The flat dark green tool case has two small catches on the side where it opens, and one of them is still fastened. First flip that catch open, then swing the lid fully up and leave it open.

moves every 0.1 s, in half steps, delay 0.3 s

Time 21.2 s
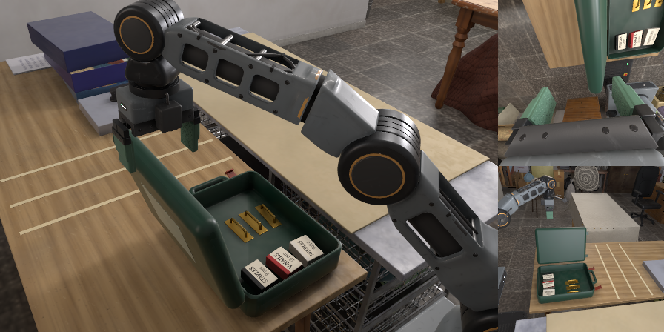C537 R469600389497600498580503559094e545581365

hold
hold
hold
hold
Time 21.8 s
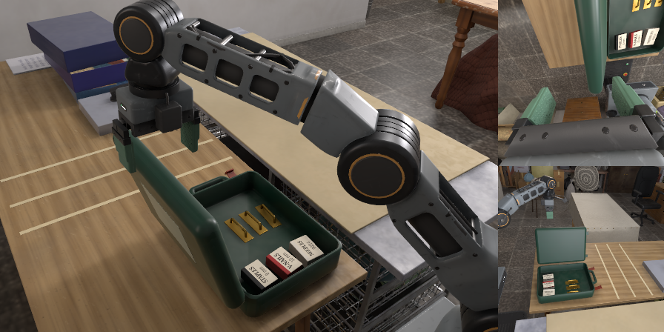C537 R469600389497600498580503559094e545581365

done
